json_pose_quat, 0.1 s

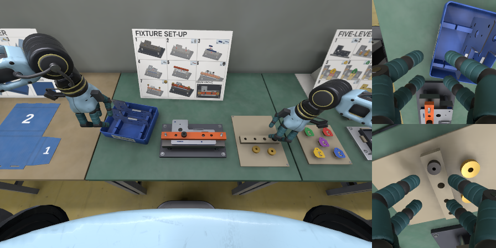R 404 -352 69, 4 11 -99, -95 31 0, 33, tips 18 -24 131, 19 25 131, -19 24 131, -19 -24 131. L 393 271 178, 1 0 -100, 100 0 1, 25, tips 19 20 131, 19 -20 131, -19 -20 131, -19 21 131. Base. Head 0 58. Camera 122 0 583, 53 0 -85, 0 -100 0
{"right": {"position": [0.404, -0.352, 0.069], "rotation": [0.049, -0.585, 0.809, 0.035], "gripper": 0.033, "thumb": [0.018, -0.024, 0.131], "index": [0.019, 0.025, 0.131], "middle": [-0.019, 0.024, 0.131], "ring": [-0.019, -0.024, 0.131]}, "left": {"position": [0.393, 0.271, 0.178], "rotation": [0.002, 0.708, 0.706, 0.002], "gripper": 0.025, "thumb": [0.019, 0.020, 0.131], "index": [0.019, -0.020, 0.131], "middle": [-0.019, -0.020, 0.131], "ring": [-0.019, 0.021, 0.131]}, "base": [0.000, 0.000, 0.000], "head": [0.001, 1.015]}

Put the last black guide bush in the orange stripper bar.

{"right": {"position": [0.405, -0.351, 0.049], "index": [0.019, 0.024, 0.131]}, "left": {"position": [0.392, 0.271, 0.178], "rotation": [0.003, 0.708, 0.706, 0.002], "index": [0.019, -0.021, 0.131]}}
